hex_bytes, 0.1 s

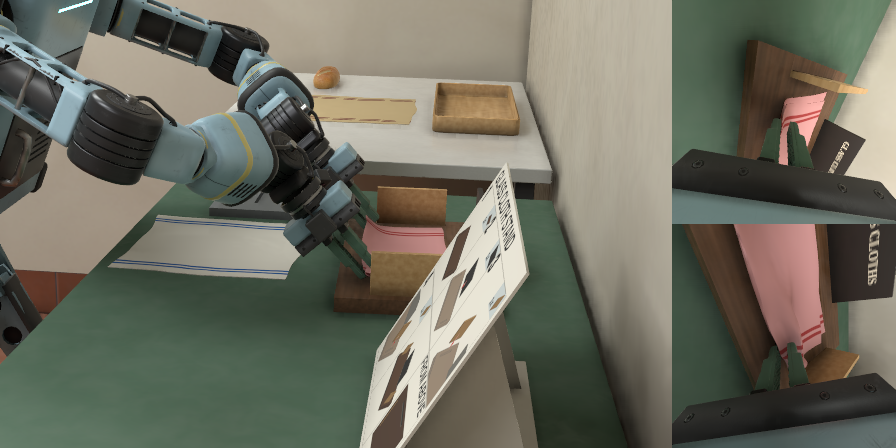R 57 535 1581, 67 74 -4, 74 -68 -4, 11. L 67 529 1814, 67 74 -6, 74 -67 -5, 11. Base. Camera 579, 1 29 96, 100 -3 0

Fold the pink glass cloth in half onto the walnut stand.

8058067F0800800800C727FF8047F3800800800C91800800800
